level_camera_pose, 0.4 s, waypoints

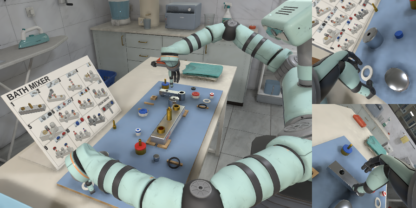R 77 488 1061, 0 100 0, 39 -1 92, 46, tips 13 11 105, 18 69 105, 4 69 105. L -227 570 502, 0 100 0, 57 0 -82, 32, tips 13 -9 91, 13 -69 91, 5 -37 63. Base. Camera 587, -1 50 87, 100 3 0
R519622515500600500539499592046t500500500i500500500m500500500 L443643376500600500557500418032t500500500i500500500m500500500 B500500500

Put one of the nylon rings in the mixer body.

R519622515500600500539500592046 L443644376500600500557500418032i500500501m500499500
